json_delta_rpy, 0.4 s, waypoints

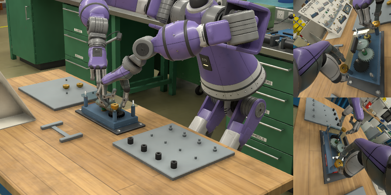R 480 -93 92, 1 -1 -100, 58 82 0, 12, tips 15 34 123, 25 66 125, 6 56 123, -10 41 58. L 550 89 96, 1 1 -100, -65 76 0, 37, tips 16 -21 124, 24 -73 125, 6 -72 125, -10 -40 66. Base. Camera 1408 1311 662, -59 -73 -34, -78 63 1

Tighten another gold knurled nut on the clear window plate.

{"right": {"position": {"x": -5.3, "y": 5.0, "z": 0.4}, "rotation": {"roll": 0.0, "pitch": 0.6, "yaw": -9.4}, "grip": 0.00, "thumb": {"thumb_x": 4.2, "thumb_y": 37.0, "thumb_z": -20.0}, "index": {"index_x": -4.8, "index_y": -22.6, "index_z": -8.9}, "middle": {"middle_x": -0.7, "middle_y": -11.4, "middle_z": -5.9}, "ring": {"ring_x": 0.0, "ring_y": 0.8, "ring_z": -1.3}}, "left": {"position": {"x": -0.8, "y": 1.0, "z": 0.4}, "rotation": {"roll": -0.1, "pitch": -0.1, "yaw": 0.0}, "thumb": {"thumb_x": -0.4, "thumb_y": 0.1, "thumb_z": -0.2}, "index": {"index_x": 0.0, "index_y": -0.1, "index_z": 0.0}, "middle": {"middle_x": -0.5, "middle_y": 0.5, "middle_z": 0.0}, "ring": {"ring_x": 0.0, "ring_y": -0.1, "ring_z": -0.3}}, "base": {"forward": -0.2, "left": 0.2, "turn_left": 0.1}}
